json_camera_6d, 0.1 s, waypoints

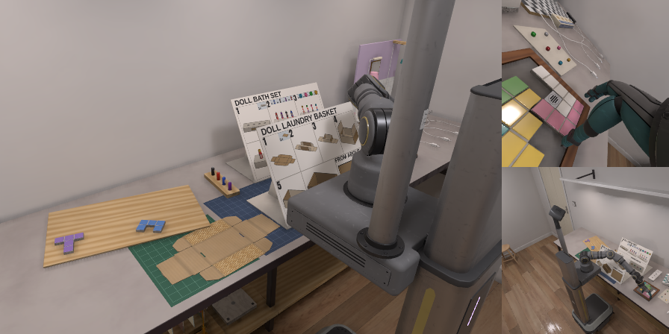R 616 -66 1430, 6 86 51, 81 -34 48, 80, tips 13 -7 104, 18 85 105, 3 85 105. Base. Camera 636, 1 -89 -46
{"arm": {"position": [0.616, -0.066, 1.430], "rotation": [-0.581, -0.380, 0.720, 0.812, -0.339, 0.475], "gripper": 0.080, "thumb": [0.013, -0.007, 0.104], "index": [0.018, 0.085, 0.105], "middle": [0.003, 0.085, 0.105]}, "base": [0.000, 0.000, 0.000]}

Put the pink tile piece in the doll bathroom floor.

{"arm": {"position": [0.616, -0.077, 1.424], "rotation": [-0.581, -0.387, 0.716, 0.812, -0.333, 0.479], "gripper": 0.081, "thumb": [0.013, -0.008, 0.104], "index": [0.018, 0.087, 0.105], "middle": [0.003, 0.087, 0.105]}, "base": [0.000, -0.001, 0.000]}
